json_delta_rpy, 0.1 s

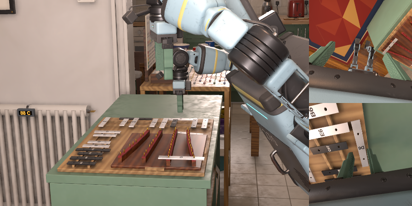R 279 -603 62, -1 0 -100, -27 -96 0, 30. L 470 145 366, 0 0 -100, 0 -100 0, 110. Base. Camera 679 1368 600, -14 -96 -25, -99 16 -3

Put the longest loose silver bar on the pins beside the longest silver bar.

{"right": {"position": {"x": -0.7, "y": -1.1, "z": -2.3}}}
